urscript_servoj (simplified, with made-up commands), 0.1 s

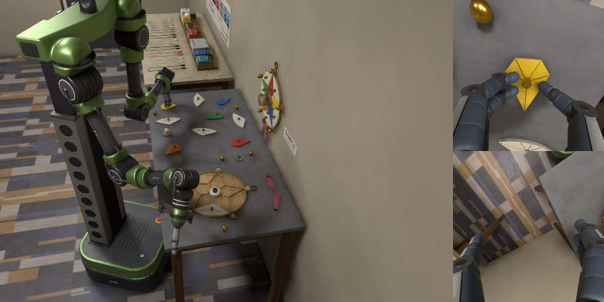R joints 20 18 101 -38 -101 -123, 520 -450 973, 0 0 -100, 0 100 0, 126, tips 0 -75 146, 12 74 147, -12 74 147. L joints 84 -12 112 -26 -69 -138, 74 580 834, 0 0 -100, -55 83 0, 27, tips 0 23 145, 12 -22 146, -12 -21 147. Torso joints 668. Base. Camera 839 -1263 2110, -15 75 -64, 97 23 4
right: servoj([0.3456, 0.3075, 1.7681, -0.6641, -1.7566, -2.1484])
right: rq_move(0)
right: set_thumb([0.000, -0.075, 0.146])
right: set_index([0.012, 0.074, 0.147])
right: set_middle([-0.012, 0.074, 0.147])
left: servoj([1.4693, -0.2105, 1.9544, -0.4468, -1.2082, -2.4120])
left: rq_move(200)
left: set_thumb([0.000, 0.023, 0.145])
left: set_index([0.012, -0.022, 0.146])
left: set_middle([-0.012, -0.021, 0.147])
set_torso([0.668])
set_base([0.000, 0.000, 0.0000])

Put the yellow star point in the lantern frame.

left: rq_move(210)
left: set_thumb([0.000, 0.019, 0.145])
left: set_index([0.012, -0.017, 0.146])
left: set_middle([-0.012, -0.016, 0.147])
set_base([0.000, 0.000, 0.0001])
